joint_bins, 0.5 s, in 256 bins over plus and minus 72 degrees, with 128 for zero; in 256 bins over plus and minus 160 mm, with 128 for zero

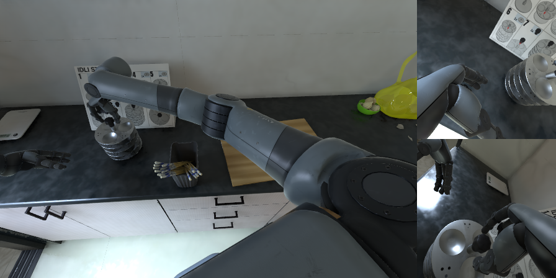R joints 72 13 -54 53 65 -57 -3, 715 91 196, 0 0 -100, 64 77 0, 28, tips 17 15 123, 26 77 125, 6 44 74, -13 40 66. L joints 57 71 -81 66 -40 48 -160, 625 273 149, -22 -79 -57, -81 -18 56, 96, tips 17 13 122, 29 -106 123, 6 -107 125, -18 -107 121. Torso joints 758. Camera 119 -34 657, 57 -28 -77, -44 -90 0

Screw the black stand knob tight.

132 124 131 116 140 126 105 75 128 128 128 128 128 128 128 128 128 128 128 128 128 128 128 128 128 128 128 255 128 128 128 128 128 128 128 128 128 128 128 128 128
